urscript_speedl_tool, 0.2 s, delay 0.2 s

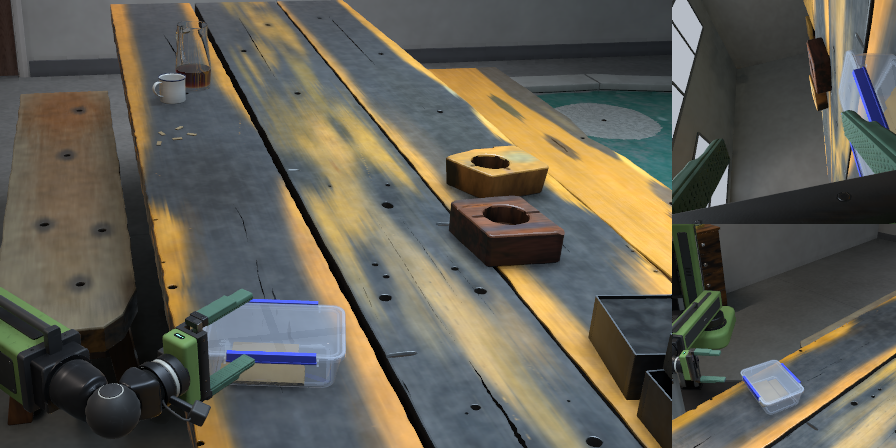R -114 780 1252, 62 -4 79, 2 100 3, 110. Camera 969, 2 43 90, 100 -4 0

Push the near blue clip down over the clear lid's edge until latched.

halt
